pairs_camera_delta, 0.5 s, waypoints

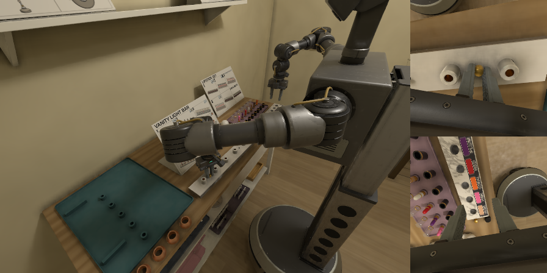R 467 -258 1219, 7 81 59, 79 32 -53, 45. L 22 187 904, 7 81 59, -87 34 -36, 14. Base. Camera 722, -7 -81 -59

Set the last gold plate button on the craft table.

R: position x=+0 y=+0 z=+0 | L: position x=+0 y=-2 z=-1 rotation rx=+0.0 ry=-0.1 rz=+0.1 grip=-5 | base forward=+0 left=+0 turn_left=+0.0
